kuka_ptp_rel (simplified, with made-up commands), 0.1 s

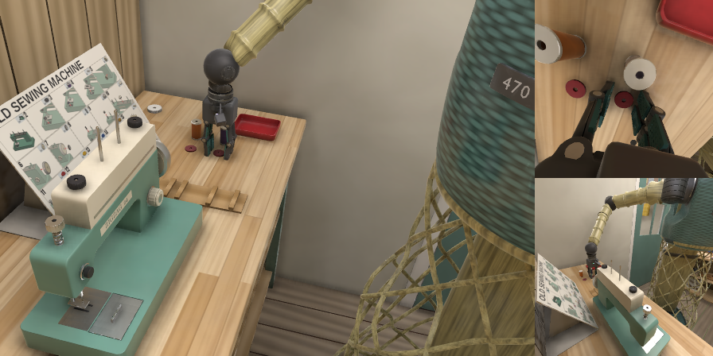R joints 98 117 37 108 69 49 -50, 212 -726 18, 0 0 -100, -78 63 0, 42. Torso joints 847. Base. Camera 634 266 694, -41 -70 -58, -89 45 9

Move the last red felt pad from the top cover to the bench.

PTP_REL {A1 -0.62, A2 0.84, A3 1.57, A4 0.82, A5 0.17, A6 1.07, A7 1.05}
GRIP(42.4)
